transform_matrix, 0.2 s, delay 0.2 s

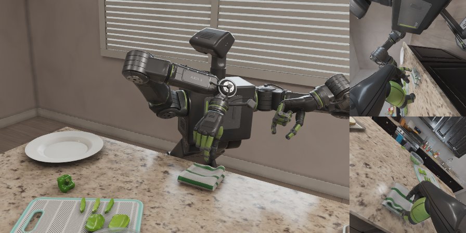R 407 -169 70, 8 -8 -99, 71 -70 11, 17, tips 15 24 125, 15 70 126, 7 43 74, -10 41 66, -22 39 60. L 451 50 146, 37 -56 -74, 78 62 -8, 18, tips 15 -24 124, 15 -70 125, 7 -43 74, -10 -40 66, -22 -39 59. Camera 1371 -562 571, -90 26 -34, 26 96 3
right matrix: 0.700 0.710 0.079 0.407 0.714 -0.695 -0.081 -0.169 -0.003 0.113 -0.994 0.070; gripper: 0.017; thumb: 0.015 0.024 0.125; index: 0.015 0.070 0.126; middle: 0.007 0.043 0.074; ring: -0.010 0.041 0.066; little: -0.022 0.039 0.060
left matrix: -0.507 0.780 0.366 0.451 0.549 0.620 -0.561 0.050 -0.664 -0.083 -0.743 0.146; gripper: 0.018; thumb: 0.015 -0.024 0.124; index: 0.015 -0.070 0.125; middle: 0.007 -0.043 0.074; ring: -0.010 -0.040 0.066; little: -0.022 -0.039 0.059

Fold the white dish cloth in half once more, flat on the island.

right matrix: 0.700 0.715 -0.001 0.412 0.715 -0.700 -0.011 -0.142 -0.009 0.007 -1.000 0.098; gripper: 0.018; middle: 0.006 0.043 0.075; little: -0.021 0.039 0.060
left matrix: -0.508 0.780 0.366 0.451 0.549 0.620 -0.560 0.051 -0.664 -0.084 -0.743 0.146; thumb: 0.015 -0.023 0.124; index: 0.015 -0.069 0.125; middle: 0.007 -0.043 0.073; little: -0.021 -0.039 0.059
